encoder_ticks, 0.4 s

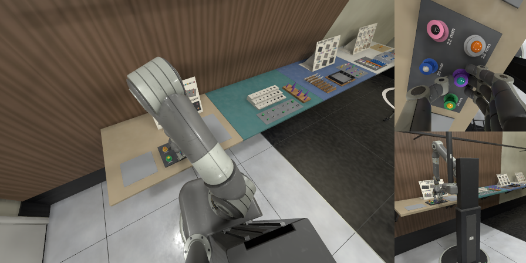R joints -38 38 -19 129 33 22 131, 435 145 44, 0 1 -100, -87 -49 0, 29, tips 0 -26 176, 30 20 177, 0 27 179, -30 21 177. Torso joints 863. Base. Camera 9 137 871, 55 -16 -82, -28 -96 0
1616,2475,1836,3512,2424,2300,3536,29,0,-26,176,30,20,177,0,27,179,-30,21,177,863,0,0,2048

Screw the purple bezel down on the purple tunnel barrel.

1587,2482,1808,3511,2454,2312,3602,39,0,-32,176,30,27,177,0,32,178,-30,28,178,863,0,0,2048
